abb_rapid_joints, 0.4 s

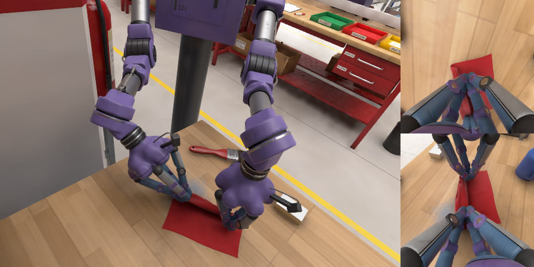R joints 45 -16 53 63 -95 95, 749 121 942, 16 74 -65, 60 -60 -53, 0, tips 0 -11 184, 10 -2 184, 1 7 182, -11 -4 183. L joints 58 0 44 44 -123 -112, 786 258 936, 6 -2 -100, 91 42 4, 5, tips 0 13 184, 8 1 183, -3 -12 183, -7 2 183. Camera 1151 152 1506, -76 -3 -65, -18 97 16
T_ROB_R: MoveAbsJ [45.1,-16.5,52.7,62.6,-95.4,94.9], vmax, fine, tool0;
T_ROB_R: g_MoveTo 0.0;
T_ROB_R: Set_thumb [0.0,-10.5,183.7];
T_ROB_R: Set_index [10.1,-2.3,183.7];
T_ROB_R: Set_middle [1.1,6.8,182.4];
T_ROB_R: Set_ring [-10.9,-3.6,183.0];
T_ROB_L: MoveAbsJ [58.5,0.5,43.9,44.4,-123.2,-112.4], vmax, fine, tool0;
T_ROB_L: g_MoveTo 5.2;
T_ROB_L: Set_thumb [0.0,13.2,183.6];
T_ROB_L: Set_index [7.6,1.4,182.6];
T_ROB_L: Set_middle [-3.5,-11.6,183.0];
T_ROB_L: Set_ring [-7.1,1.8,182.5];

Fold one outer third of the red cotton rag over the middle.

T_ROB_R: Set_thumb [0.0,27.1,159.6];
T_ROB_R: Set_index [-38.5,0.3,148.3];
T_ROB_R: Set_middle [-0.2,-38.6,148.7];
T_ROB_R: Set_ring [34.4,0.3,148.1];
T_ROB_L: MoveAbsJ [59.3,0.5,42.9,43.5,-121.2,-113.5], vmax, fine, tool0;
T_ROB_L: g_MoveTo 36.6;
T_ROB_L: Set_thumb [0.0,26.3,178.5];
T_ROB_L: Set_index [29.8,0.0,177.7];
T_ROB_L: Set_middle [0.8,-29.6,177.7];
T_ROB_L: Set_ring [-27.1,0.2,178.6];
